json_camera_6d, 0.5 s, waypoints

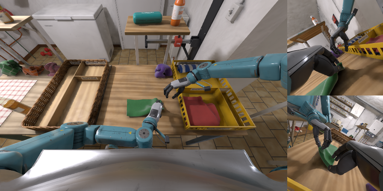R 163 5 580, -27 71 65, -96 -18 -20, 27, tips 15 26 124, 21 68 125, 4 68 125. L 96 76 554, 32 4 95, -16 99 1, 2, tips 17 -40 123, 21 -58 125, 4 -56 124. Base. Head 0 57. Camera 582, 0 -54 -84
{"right": {"position": [0.163, 0.005, 0.580], "rotation": [0.028, 0.676, -0.736, -0.963, -0.180, -0.202], "gripper": 0.027, "thumb": [0.015, 0.026, 0.124], "index": [0.021, 0.068, 0.125], "middle": [0.004, 0.068, 0.125]}, "left": {"position": [0.096, 0.076, 0.554], "rotation": [0.934, 0.151, -0.323, -0.157, 0.988, 0.008], "gripper": 0.002, "thumb": [0.017, -0.040, 0.123], "index": [0.021, -0.058, 0.125], "middle": [0.004, -0.056, 0.124]}, "base": [0.000, 0.000, 0.000], "head": [0.001, 1.000]}

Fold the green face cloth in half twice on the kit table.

{"right": {"position": [0.163, 0.005, 0.580], "rotation": [0.028, 0.676, -0.736, -0.963, -0.180, -0.202], "gripper": 0.027, "thumb": [0.015, 0.026, 0.124], "index": [0.021, 0.068, 0.125], "middle": [0.004, 0.068, 0.125]}, "left": {"position": [0.098, 0.078, 0.547], "rotation": [0.899, 0.244, -0.363, -0.282, 0.958, -0.056], "gripper": 0.000, "thumb": [0.016, -0.045, 0.121], "index": [0.021, -0.052, 0.123], "middle": [0.004, -0.055, 0.124]}, "base": [0.000, 0.000, 0.000], "head": [0.001, 1.000]}
